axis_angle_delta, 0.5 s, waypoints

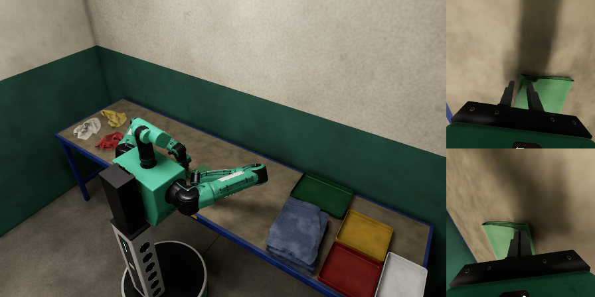R 413 -68 36, 53 -3 -85, -85 5 -53, 3. L 410 159 59, 16 -1 -99, 99 -6 16, 28. Base. Camera -557 -1011 1470, 59 51 -63, 66 -76 0

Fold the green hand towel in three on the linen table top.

right position: 0.0 -0.1 0.0; rotation: -0.01 -1.00 -0.01 0.1; gripper: 0.0
left position: -0.5 0.0 2.4; rotation: 0.07 1.00 0.00 8.7; gripper: 3.0
base: 0.0 0.0 0.0
